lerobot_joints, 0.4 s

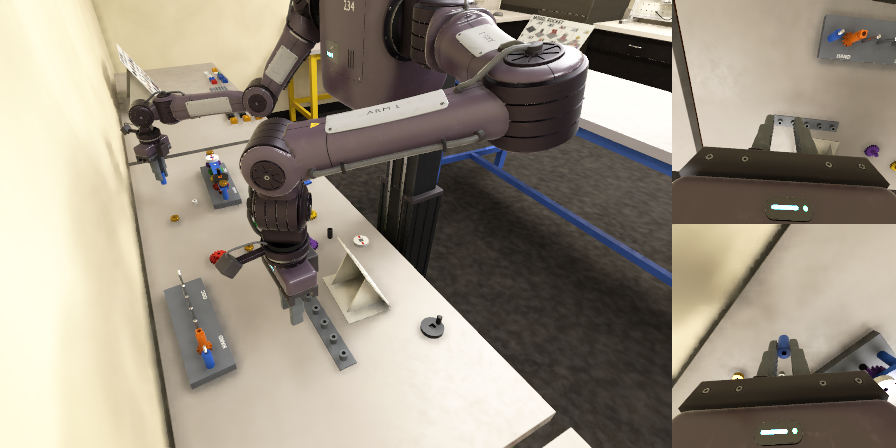R joints 27 17 27 55 -22 -86 34, 531 -488 82, 0 0 -100, -70 -71 0, 17. L joints 87 69 -102 105 -75 -5 125, 430 343 210, 0 0 -100, 0 -100 0, 28. Torso joints 880. Base. Camera 574 739 699, -40 -69 -60, -87 50 0
{"right_j1.pos": 26.8, "right_j2.pos": 17.3, "right_j3.pos": 27.4, "right_j4.pos": 55.0, "right_j5.pos": -21.6, "right_j6.pos": -86.0, "right_j7.pos": 34.2, "right_grip.pos": 15, "left_j1.pos": 86.5, "left_j2.pos": 69.0, "left_j3.pos": -102.3, "left_j4.pos": 105.0, "left_j5.pos": -75.0, "left_j6.pos": -5.3, "left_j7.pos": 125.3, "left_grip.pos": 25, "t1.pos": 880.2, "forward.pos": 0.0, "left.pos": 0.0, "turn_left.pos": 0.0}

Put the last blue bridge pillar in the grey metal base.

{"right_j1.pos": 25.7, "right_j2.pos": 15.9, "right_j3.pos": 27.4, "right_j4.pos": 57.8, "right_j5.pos": -21.3, "right_j6.pos": -87.5, "right_j7.pos": 35.1, "right_grip.pos": 0, "left_j1.pos": 86.6, "left_j2.pos": 69.0, "left_j3.pos": -102.2, "left_j4.pos": 105.0, "left_j5.pos": -75.1, "left_j6.pos": -5.3, "left_j7.pos": 125.3, "left_grip.pos": 25, "t1.pos": 880.2, "forward.pos": 0.1, "left.pos": 0.0, "turn_left.pos": 0.0}
